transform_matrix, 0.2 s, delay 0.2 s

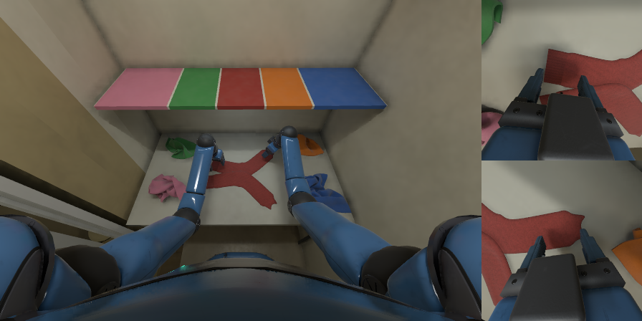R 684 -161 877, 30 23 -93, 69 -72 4, 70. L 614 136 876, 24 -5 -97, -20 -98 0, 70. Base. Head 0 54. Camera 104 0 1598, 58 0 -81, 0 -100 0
right matrix: 0.660 0.690 0.298 0.684 0.650 -0.723 0.234 -0.161 0.377 0.040 -0.925 0.877; gripper: 0.070
left matrix: 0.949 -0.204 0.240 0.614 -0.198 -0.979 -0.047 0.136 0.245 -0.003 -0.970 0.876; gripper: 0.070
base: 0.000 0.000 0.000
head: 0.001 0.948

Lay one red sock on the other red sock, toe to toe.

right matrix: 0.668 0.694 0.268 0.699 0.643 -0.720 0.261 -0.163 0.374 -0.002 -0.927 0.851
left matrix: 0.956 -0.204 0.209 0.625 -0.199 -0.979 -0.043 0.133 0.214 0.000 -0.977 0.851
